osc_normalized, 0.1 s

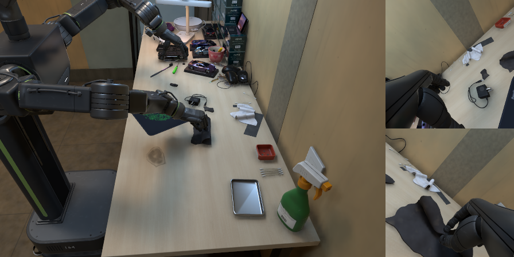R 635 -78 28, 36 -4 -93, 93 -11 36, 1, tips 13 29 105, 14 48 106, 5 37 59, -8 35 52, -18 33 47. L 538 183 205, 0 0 -100, -100 0 0, 81, tips 13 10 103, 18 -89 104, 3 -90 105, -11 -90 102, -24 -88 86. Camera 538 -867 696, 6 76 -64, 100 -7 0

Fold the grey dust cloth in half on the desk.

[-0.004, 0.001, 0.030, 0.009, 0.070, 0.001, 0.63, 0.000, 0.000, 0.000, 0.000, 0.000, 0.000, 0.000, 0.000, 0.000, 0.000, 0.004, 0.008, 0.000, 0.000, 0.000, 0.000, 0.000, 0.000, 0.000, 0.000, 0.000, -1.00, 0.000, 0.000, 0.000, 0.000, 0.000, 0.000, 0.000, 0.000, 0.000, 0.000, 0.000, 0.000, 0.000, 0.000, 0.000]
